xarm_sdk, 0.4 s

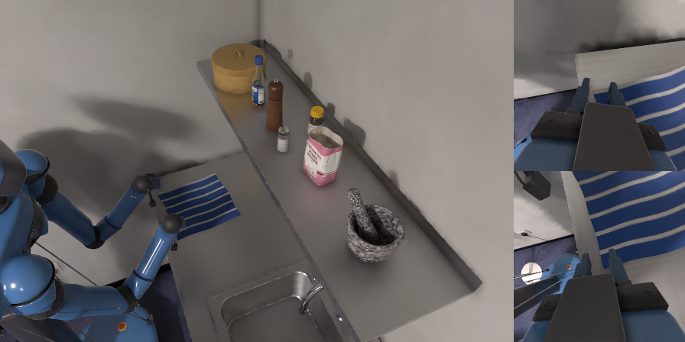R 482 135 78, 4 57 -82, 100 -7 0, 35. L 460 403 78, 23 63 -74, 94 -34 0, 36. Camera 447 -878 1401, 26 64 -72, 92 -38 0
right.set_servo_cartesian([481.6, 134.6, 78.2, 180.0, -34.8, 86.2])
right.set_gripper_position(316)
left.set_servo_cartesian([460.2, 403.2, 78.5, 179.9, -42.3, 70.3])
left.set_gripper_position(325)

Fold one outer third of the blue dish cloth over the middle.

right.set_servo_cartesian([482.1, 134.7, 65.2, 180.0, -34.8, 86.2])
left.set_servo_cartesian([460.7, 403.3, 66.3, 179.9, -42.4, 70.3])
